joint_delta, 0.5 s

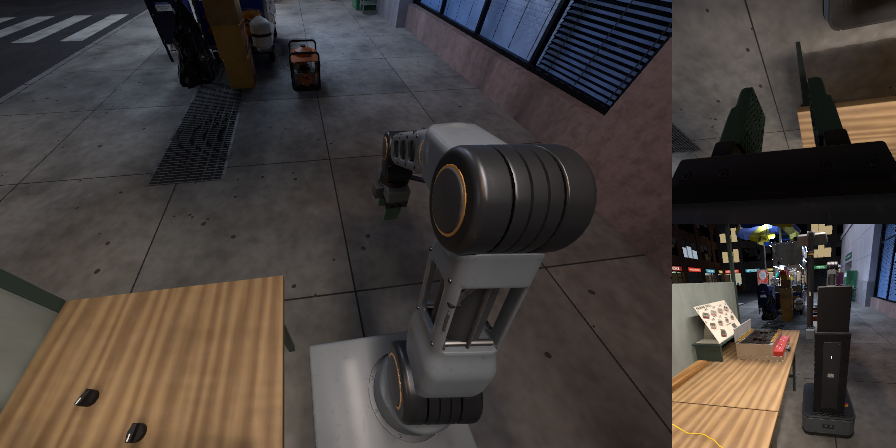R joints 7 11 110 0 58 -97, 460 -50 310, 0 -1 -100, -100 0 0, 42. Torso joints 579. Base. Head -8 50. Camera 16 155 802, 64 -9 -77, -14 -99 0

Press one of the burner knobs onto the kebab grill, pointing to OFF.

R498501500500500502500 B504500558
